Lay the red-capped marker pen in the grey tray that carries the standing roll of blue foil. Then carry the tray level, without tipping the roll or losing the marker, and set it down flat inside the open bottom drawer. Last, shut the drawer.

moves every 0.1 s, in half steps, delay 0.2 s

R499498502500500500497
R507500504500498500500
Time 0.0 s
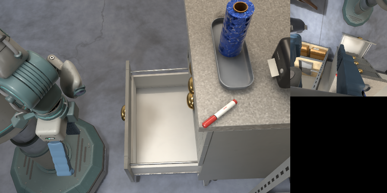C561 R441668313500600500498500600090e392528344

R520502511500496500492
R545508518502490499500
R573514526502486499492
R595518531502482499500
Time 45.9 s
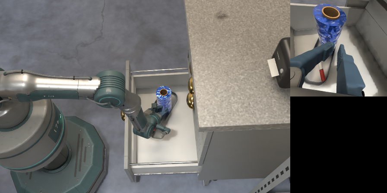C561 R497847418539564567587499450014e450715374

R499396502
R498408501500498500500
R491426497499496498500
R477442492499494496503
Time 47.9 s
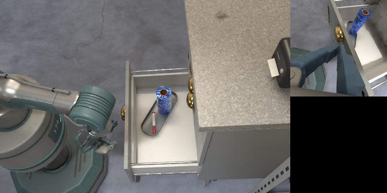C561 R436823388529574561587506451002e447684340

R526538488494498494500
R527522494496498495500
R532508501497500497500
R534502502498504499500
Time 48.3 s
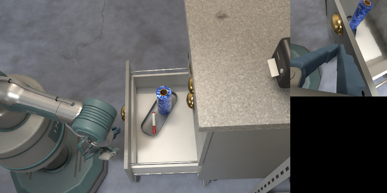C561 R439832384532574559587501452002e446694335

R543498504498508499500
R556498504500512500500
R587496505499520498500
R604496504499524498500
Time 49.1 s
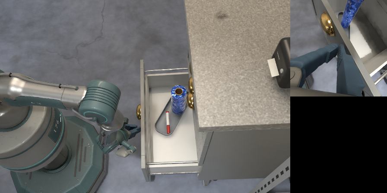C561 R466833385543575551577500436002e449691349

R609494508500526500500
R609496508499526498500
R607496507499526498500
R606496505499524498500
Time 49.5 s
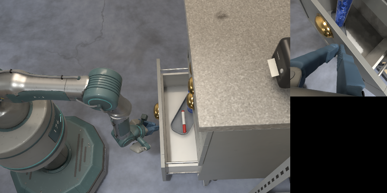C561 R488833387551575542563501423002e451690358

R600496505499522498500
R589496504499522498500
R566496503500516500500
R544496499500512500500
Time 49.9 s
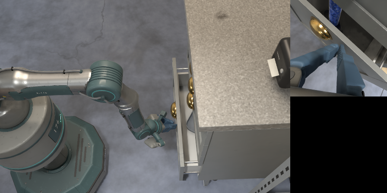C561 R509833388558575533550500413002e452691366

R530496497499508498500
R528496496499508498500
R527496494501506498500
R527496492501506498500
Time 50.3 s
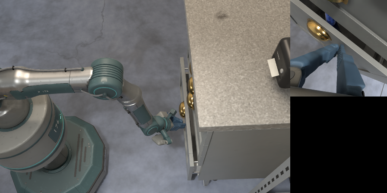C561 R518833388560575528543500410002e452693370

R523496493500506500500
R520496496
R511498496500504500500
hold
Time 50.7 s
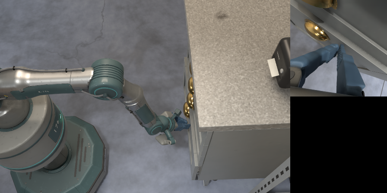C561 R524832387562574526539500408002e452695370

hold
hold
hold
hold
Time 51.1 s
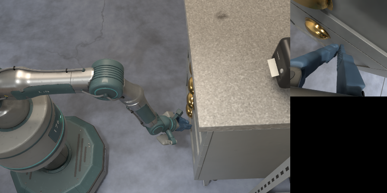C561 R524833387562574525537500407002e452695370

R499498502
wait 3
R487490500500500500507
R475482499500500500522
R449468499
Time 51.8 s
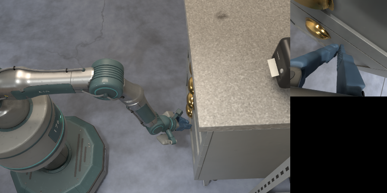C561 R524833387562574525537500407002e452695371

R429460499500500500526
R418452500
R422454499500498500507
R439466500
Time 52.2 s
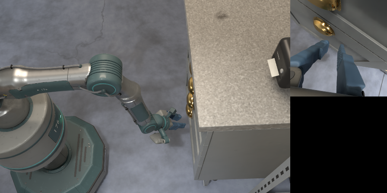C561 R515827387562574525537500407038e451687371

R462480499
R482490501500500500500
hold
hold
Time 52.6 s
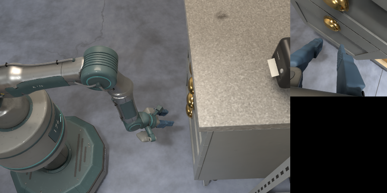C561 R503821387562574525538500407045e450678370

hold
hold
hold
hold
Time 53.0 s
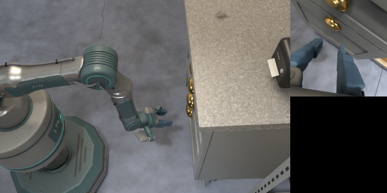C561 R502820387562574525538500407045e450678370

hold
hold
hold
hold
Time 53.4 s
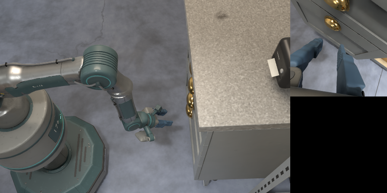C561 R502820387562574525538500407045e450678370

done
